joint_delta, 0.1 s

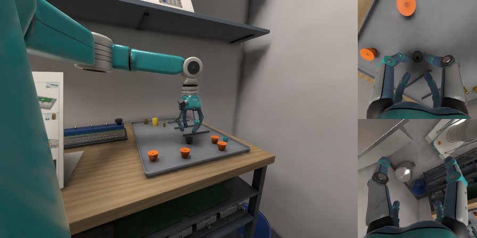R joints 85 54 -69 104 -83 92 158, 448 -180 1044, 0 0 -100, 0 100 0, 126, tips 0 -73 123, 72 0 123, 0 72 123, -72 0 123. L joints 62 73 -63 89 89 -83 12, 487 424 950, 1 0 -100, -96 29 -1, 48, tips 0 31 123, 30 0 123, 0 -30 123, -31 0 123. Torso joints 475. Base. Head 50 15. Camera 137 72 1117, 62 74 -26, 77 -64 0

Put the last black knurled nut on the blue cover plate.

Rt500500500i500500500m500500500 L488496497501492513502492t500496500i495500499m500505499r505500500 B500500500
